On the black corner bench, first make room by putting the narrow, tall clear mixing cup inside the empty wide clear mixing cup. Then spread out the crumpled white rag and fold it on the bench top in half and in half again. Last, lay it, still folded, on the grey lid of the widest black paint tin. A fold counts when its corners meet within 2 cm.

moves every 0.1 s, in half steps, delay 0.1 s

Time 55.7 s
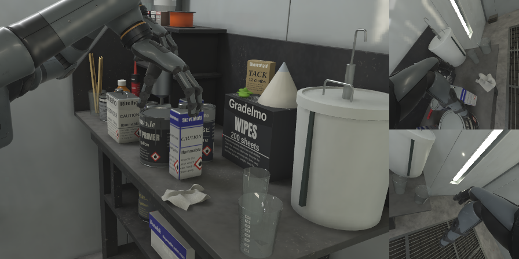C517 R488548451500600501597500474096t517487622i529606624m506607625r482607621e412529389 L468539569501600500404501526096t517513622i529394624m506393625r482393621e382551602

hold
Lt500501499i500498499
Lt500508497i501491496m500495498r500498499
Lt500516492i502484491m500490494r499492495
Lt500520488i502479485m500481487r498485490
Lt500517488i502483487m500481486r498483488
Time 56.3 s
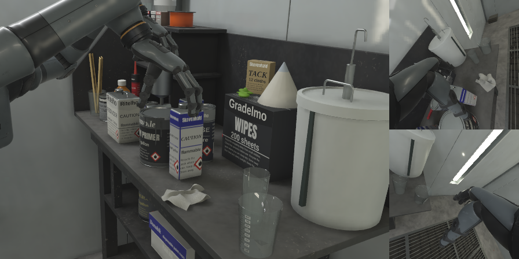C517 R488548450500600501597500474096t517487622i529606624m506607625r482607621e412529389 L469539569501600500404501526096t517520619i530388621m506389622r482390620e382551602

hold
R500500500 Lt500504495i501495494m500493494r499492494
Lr499494495
hold
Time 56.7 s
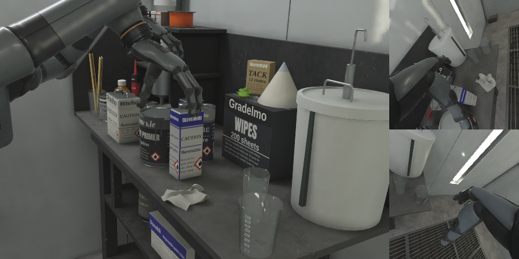C517 R488548450500600501597500474096t517487622i529606624m506607625r482607621e412529389 L469539569501600500404501526096t517536608i532371608m506370609r480374608e382551602

hold
L503502501498500501500
Re500500500 L511506504496498500500t500501499e506508499
L518512505494496501500e508512498
